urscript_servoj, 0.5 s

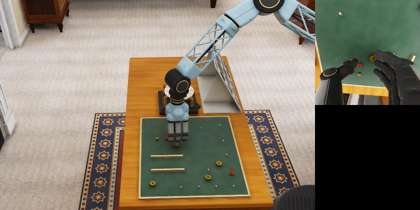R joints 13 59 35 87 -42 48 -69, 796 128 72, 0 0 -100, -29 96 0, 43, tips 0 -37 176, 30 29 178, 0 29 178, -30 29 178. Torso joints 604. Camera 600 1388 1205, 17 -78 -61, -98 -21 -1
servoj([0.2223, 1.0376, 0.6164, 1.5116, -0.7295, 0.8424, -1.1980])
rq_move(183)
set_thumb([0.000, -0.037, 0.176])
set_index([0.030, 0.029, 0.178])
set_middle([0.000, 0.029, 0.178])
set_ring([-0.030, 0.029, 0.178])
set_torso([0.604])

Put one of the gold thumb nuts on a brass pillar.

servoj([0.1829, 1.0638, 0.6002, 1.5015, -0.7389, 0.8202, -1.1660])
rq_move(195)
set_thumb([0.000, -0.031, 0.176])
set_index([0.030, 0.027, 0.178])
set_middle([0.000, 0.028, 0.178])
set_ring([-0.030, 0.028, 0.178])
